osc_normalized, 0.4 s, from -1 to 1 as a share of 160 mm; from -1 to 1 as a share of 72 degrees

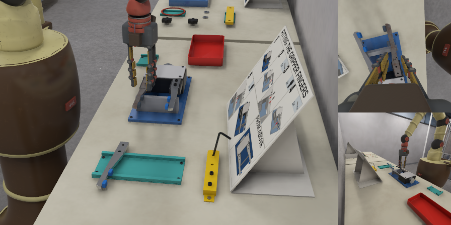R 465 2 98, 0 0 -100, -100 -5 0, 40. Base. Camera 984 -1097 691, -32 80 -50, 93 36 -1

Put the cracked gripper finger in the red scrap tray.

[0.001, 0.010, -0.070, -0.001, 0.001, 0.001, 0.54, 0.000, 0.000, 0.000]
